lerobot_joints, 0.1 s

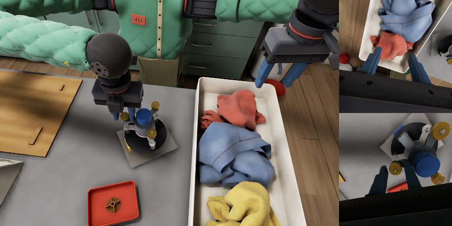R joints 109 27 -91 105 107 -92 -104, 688 27 982, 0 0 -100, -4 100 0, 33. L joints 121 62 -90 107 113 -111 60, 648 378 1132, -1 0 -100, 17 -99 0, 56. Torso joints 454. Base. Camera 1002 172 1470, -57 -4 -82, -11 99 3
{"right_j1.pos": 108.7, "right_j2.pos": 27.2, "right_j3.pos": -91.2, "right_j4.pos": 105.4, "right_j5.pos": 107.4, "right_j6.pos": -92.4, "right_j7.pos": -103.7, "right_grip.pos": 30, "left_j1.pos": 121.0, "left_j2.pos": 62.2, "left_j3.pos": -89.7, "left_j4.pos": 107.4, "left_j5.pos": 113.0, "left_j6.pos": -111.4, "left_j7.pos": 59.6, "left_grip.pos": 51, "t1.pos": 454.1, "forward.pos": 0.0, "left.pos": 0.0, "turn_left.pos": 0.0}

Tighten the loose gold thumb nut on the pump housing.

{"right_j1.pos": 108.0, "right_j2.pos": 27.2, "right_j3.pos": -90.4, "right_j4.pos": 105.5, "right_j5.pos": 107.0, "right_j6.pos": -93.1, "right_j7.pos": -109.8, "right_grip.pos": 30, "left_j1.pos": 121.0, "left_j2.pos": 62.2, "left_j3.pos": -89.7, "left_j4.pos": 107.4, "left_j5.pos": 113.0, "left_j6.pos": -111.4, "left_j7.pos": 59.6, "left_grip.pos": 51, "t1.pos": 454.3, "forward.pos": 0.0, "left.pos": 0.0, "turn_left.pos": 0.0}
